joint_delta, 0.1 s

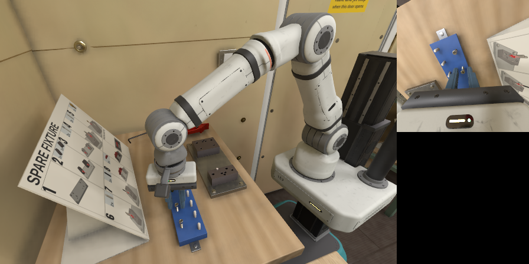R joints 0 30 89 0 62 -66, 634 -4 52, -1 1 -100, 91 -41 -1, 21. Torso joints 399. Camera 722 318 473, -38 -76 -53, -89 46 -2

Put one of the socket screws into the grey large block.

R500500500500500500479
